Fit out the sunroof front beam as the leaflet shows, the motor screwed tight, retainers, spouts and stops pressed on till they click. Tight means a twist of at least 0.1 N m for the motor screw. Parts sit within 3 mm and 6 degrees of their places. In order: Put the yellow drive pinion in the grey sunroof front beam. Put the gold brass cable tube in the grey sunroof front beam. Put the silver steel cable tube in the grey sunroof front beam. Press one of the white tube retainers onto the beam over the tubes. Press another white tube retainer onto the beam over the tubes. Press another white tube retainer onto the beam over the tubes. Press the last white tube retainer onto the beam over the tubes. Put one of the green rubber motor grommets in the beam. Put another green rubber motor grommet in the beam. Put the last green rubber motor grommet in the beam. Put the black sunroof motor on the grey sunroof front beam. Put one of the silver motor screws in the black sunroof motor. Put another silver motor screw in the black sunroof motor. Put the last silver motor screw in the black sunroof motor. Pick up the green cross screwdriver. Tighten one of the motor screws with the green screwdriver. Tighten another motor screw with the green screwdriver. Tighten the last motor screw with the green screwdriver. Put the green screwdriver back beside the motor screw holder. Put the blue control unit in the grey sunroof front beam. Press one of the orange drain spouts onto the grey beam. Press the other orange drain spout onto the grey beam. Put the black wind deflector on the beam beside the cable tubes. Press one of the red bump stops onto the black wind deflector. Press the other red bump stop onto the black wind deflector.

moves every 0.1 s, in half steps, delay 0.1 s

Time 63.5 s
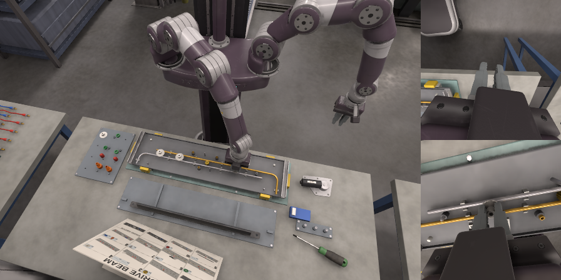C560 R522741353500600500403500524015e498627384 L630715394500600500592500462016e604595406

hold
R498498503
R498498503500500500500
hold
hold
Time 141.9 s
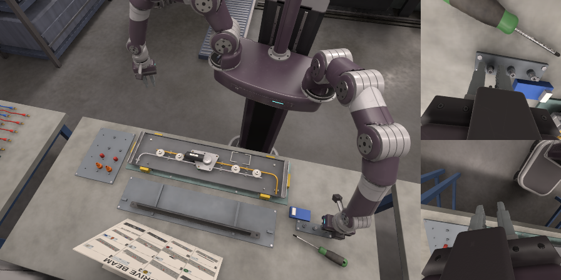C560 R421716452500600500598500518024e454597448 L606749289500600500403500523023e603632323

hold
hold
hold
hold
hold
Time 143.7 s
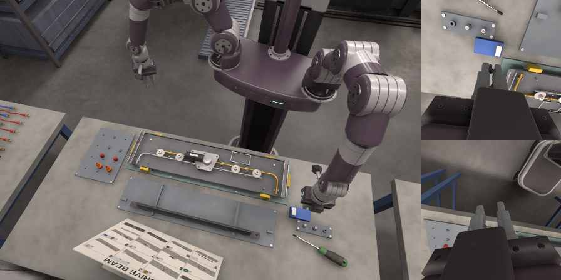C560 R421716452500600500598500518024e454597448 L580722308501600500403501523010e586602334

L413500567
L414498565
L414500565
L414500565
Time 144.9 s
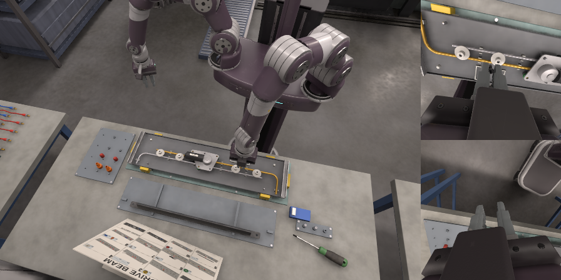C560 R421716452500600500598500518024e454597448 L523723350501600500403501523010e543600362

L414502565
L420508562
L438526548
L460544532
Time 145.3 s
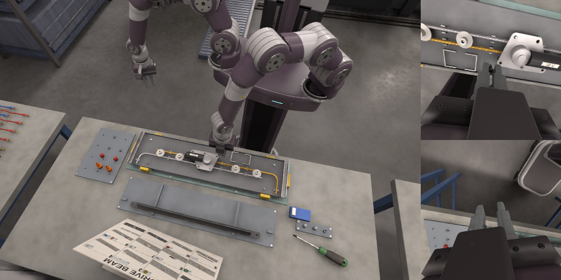C560 R421716452500600500598500518024e455597448 L504724363501600499403501523010e533604374

L481544515
L495534506
L500518503
hold
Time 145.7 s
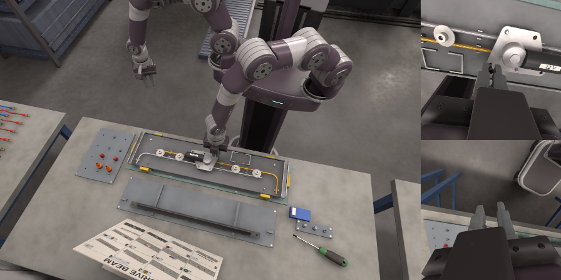C560 R421716452500600500598500518024e455597448 L500733366500600500403500523010e528612376

hold
L502500501
L502504504
L504506505
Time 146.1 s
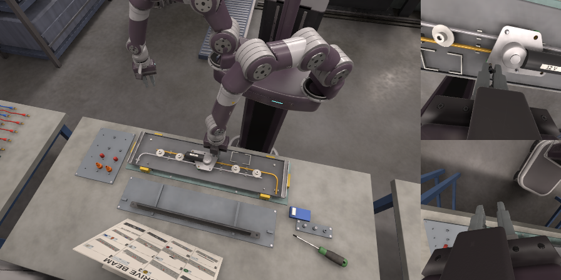C560 R421716452500600500598500518024e455597448 L500733366500600500403500523010e528613376

L504508505
L503508502502500501500
L502508501
L503508500
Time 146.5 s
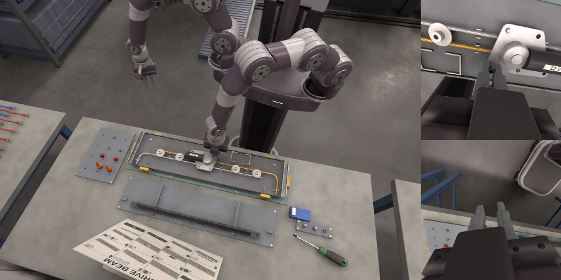C560 R421716452500600500598500518024e455597448 L500735367500600500403500523010e527615376

L503504500
L503502500
L504500501
L503500502
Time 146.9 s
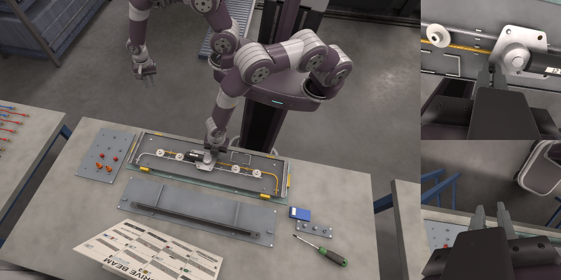C560 R421716452500600500598500518024e455597448 L500737367500600500403500523010e527616376

hold
L502500501
L502500501
hold
L501500498
L503500500
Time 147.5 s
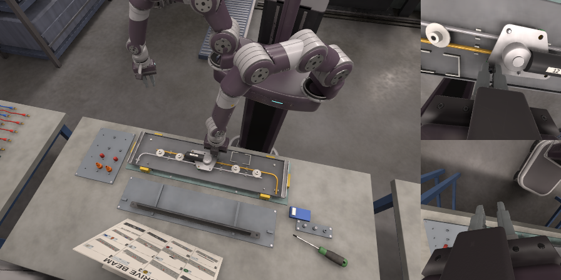C560 R421716452500600500598500518024e455597448 L500737367500600500403500523010e526616376

L504500501
L504504501
L502508501
L502508501
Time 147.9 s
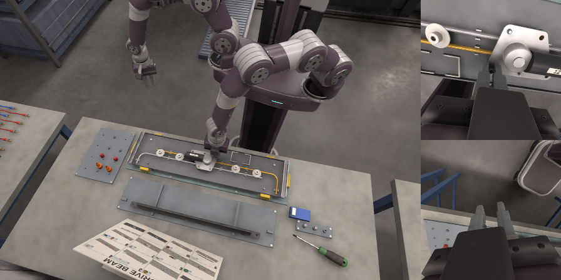C560 R421716452500600500598500518024e455597448 L500738367500600500403500523010e526617376

hold
hold
L502498501
hold
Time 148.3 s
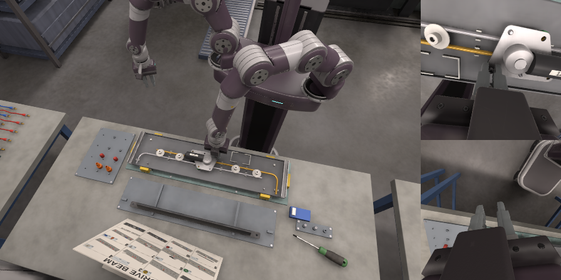C560 R421716452500600500598500518024e455597448 L500739367500600500403500523010e526618376

hold
hold
L502498501500500500510
L502498501500500500507
hold
